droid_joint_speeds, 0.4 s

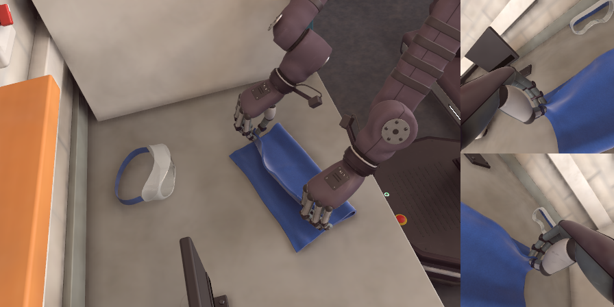R joints -30 52 -6 69 122 -33 -131, 725 92 68, 19 -12 -97, 97 19 17, 0, tips 15 36 140, 22 46 141, 4 46 141, -13 42 136, -27 45 121. L joints -38 33 -57 115 -37 -7 44, 654 356 67, 15 3 -99, -96 -24 -16, 0, tips 16 -33 140, 23 -46 142, 7 -44 141, -13 -42 136, -28 -45 121. Torso joints 507. Camera 821 816 865, -2 -65 -76, -97 20 -14

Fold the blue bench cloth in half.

[0.10, 0.01, 0.20, -0.23, 0.29, -0.47, -0.45, 1.00, 0.000, 0.000, 0.000, 0.000, 0.000, 0.000, 0.000, 0.000, 0.000, 0.000, 0.000, 0.000, 0.000, 0.000, 0.000, 0.62, -0.42, 0.92, -0.20, -0.11, 0.85, -0.16, 1.00, 0.000, 0.000, 0.000, 0.000, 0.000, 0.000, 0.000, 0.000, 0.000, 0.000, 0.000, 0.000, 0.000, 0.000, 0.000, 0.000]
